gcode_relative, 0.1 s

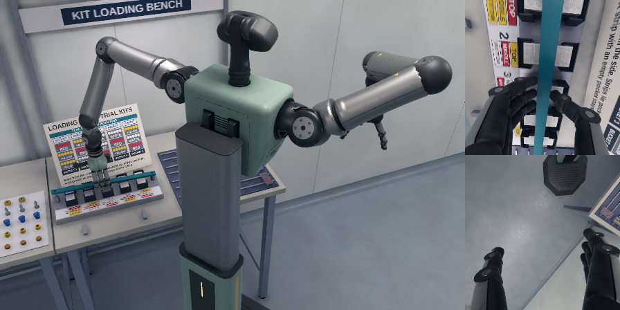R 411 -312 399, 0 0 -100, 0 100 0, 126, tips 0 -75 145, 23 74 147, 0 74 147, -23 74 147. L -64 621 79, -1 0 -100, 56 83 -1, 20, tips 0 21 144, 23 -16 147, 0 -17 147, -23 -17 147. Base. Camera -956 -644 1312, 67 44 -60, 56 -83 1

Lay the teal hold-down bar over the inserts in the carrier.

T2 G91 G1 X-1.4 Y-3.8 Z17.6 A0.0 B0.0 C0.0 S22.7
